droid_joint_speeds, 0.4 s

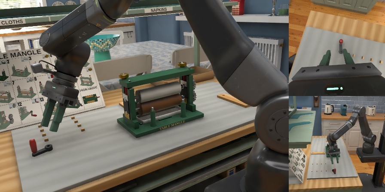R joints -36 45 70 33 58 92, 519 391 876, -12 48 -87, 95 30 3, 41. Torso joints 376. Base. Camera -240 480 1184, 84 -44 -32, -49 -87 -7

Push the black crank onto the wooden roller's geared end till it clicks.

[-0.01, 0.20, -0.13, 0.04, -0.04, 0.06, 0.60, 0.000, 0.000, 0.000, 0.000]
